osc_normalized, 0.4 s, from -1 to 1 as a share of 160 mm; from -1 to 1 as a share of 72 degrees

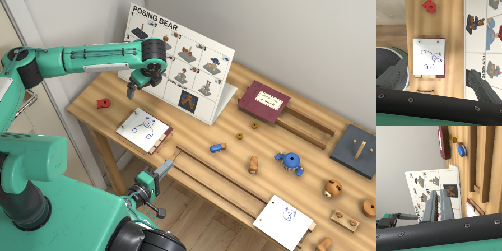R 456 -82 122, 95 -27 -15, -15 -1 -99, 6. L 641 74 230, 6 29 -95, 92 -39 -6, 110. Base. Camera -145 -461 1522, 46 23 -86, 38 -92 -4

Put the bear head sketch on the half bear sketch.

[-0.156, -0.592, 0.005, 0.016, 0.038, -0.002, 0.86, 0.000, -0.002, 0.000, 0.000, 0.000, 0.000, -1.00, 0.000, 0.000, 0.000]
